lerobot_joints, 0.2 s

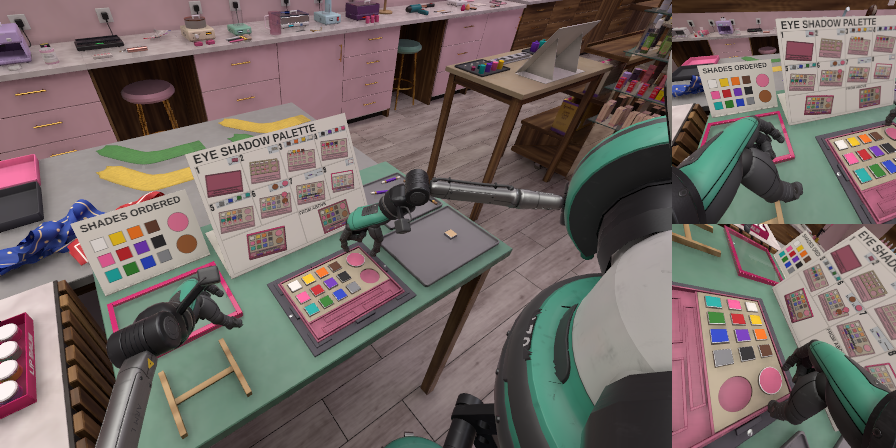R joints -4 55 -10 113 49 -54 5, 432 -293 45, 0 0 -100, 94 34 0, 33, tips 15 14 124, 15 79 126, 6 43 74, -10 40 66, -22 39 59. L joints 65 40 -81 84 -90 34 -156, 539 31 107, -20 -53 -82, -94 35 0, 45, tips 15 -6 124, 15 -87 126, 6 -44 74, -10 -40 66, -22 -39 59. Torso joints 382. Base. Camera 171 262 658, 39 -65 -66, -85 -53 3
{"right_j1.pos": -3.9, "right_j2.pos": 54.9, "right_j3.pos": -10.0, "right_j4.pos": 113.0, "right_j5.pos": 48.6, "right_j6.pos": -53.9, "right_j7.pos": 5.4, "right_grip.pos": 34, "right_thumb_x.pos": 14.6, "right_thumb_y.pos": 13.7, "right_thumb_z.pos": 124.4, "right_index_x.pos": 14.8, "right_index_y.pos": 79.4, "right_index_z.pos": 125.7, "right_middle_x.pos": 6.2, "right_middle_y.pos": 43.4, "right_middle_z.pos": 74.3, "right_ring_x.pos": -9.7, "right_ring_y.pos": 39.9, "right_ring_z.pos": 65.9, "right_little_x.pos": -21.6, "right_little_y.pos": 39.1, "right_little_z.pos": 59.2, "left_j1.pos": 64.9, "left_j2.pos": 40.1, "left_j3.pos": -80.8, "left_j4.pos": 84.1, "left_j5.pos": -89.7, "left_j6.pos": 33.5, "left_j7.pos": -156.2, "left_grip.pos": 46, "left_thumb_x.pos": 15.0, "left_thumb_y.pos": -5.9, "left_thumb_z.pos": 124.3, "left_index_x.pos": 15.1, "left_index_y.pos": -87.4, "left_index_z.pos": 125.6, "left_middle_x.pos": 6.2, "left_middle_y.pos": -43.6, "left_middle_z.pos": 74.2, "left_ring_x.pos": -9.8, "left_ring_y.pos": -40.1, "left_ring_z.pos": 65.9, "left_little_x.pos": -21.6, "left_little_y.pos": -39.1, "left_little_z.pos": 59.4, "t1.pos": 382.4, "forward.pos": 0.0, "left.pos": 0.0, "turn_left.pos": 0.0}

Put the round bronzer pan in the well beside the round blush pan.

{"right_j1.pos": -10.6, "right_j2.pos": 58.4, "right_j3.pos": -3.7, "right_j4.pos": 113.6, "right_j5.pos": 51.0, "right_j6.pos": -51.5, "right_j7.pos": 6.4, "right_grip.pos": 34, "right_thumb_x.pos": 14.7, "right_thumb_y.pos": 13.6, "right_thumb_z.pos": 124.4, "right_index_x.pos": 14.8, "right_index_y.pos": 79.6, "right_index_z.pos": 125.7, "right_middle_x.pos": 6.2, "right_middle_y.pos": 43.5, "right_middle_z.pos": 73.8, "right_ring_x.pos": -10.4, "right_ring_y.pos": 39.9, "right_ring_z.pos": 65.5, "right_little_x.pos": -21.3, "right_little_y.pos": 39.2, "right_little_z.pos": 58.7, "left_j1.pos": 64.9, "left_j2.pos": 40.1, "left_j3.pos": -80.9, "left_j4.pos": 84.1, "left_j5.pos": -89.8, "left_j6.pos": 33.5, "left_j7.pos": -156.1, "left_grip.pos": 46, "left_thumb_x.pos": 14.9, "left_thumb_y.pos": -5.9, "left_thumb_z.pos": 124.3, "left_index_x.pos": 15.1, "left_index_y.pos": -87.8, "left_index_z.pos": 125.8, "left_middle_x.pos": 6.2, "left_middle_y.pos": -43.5, "left_middle_z.pos": 74.4, "left_ring_x.pos": -9.8, "left_ring_y.pos": -40.1, "left_ring_z.pos": 66.0, "left_little_x.pos": -21.4, "left_little_y.pos": -38.8, "left_little_z.pos": 58.9, "t1.pos": 382.4, "forward.pos": 0.0, "left.pos": 0.0, "turn_left.pos": 0.0}
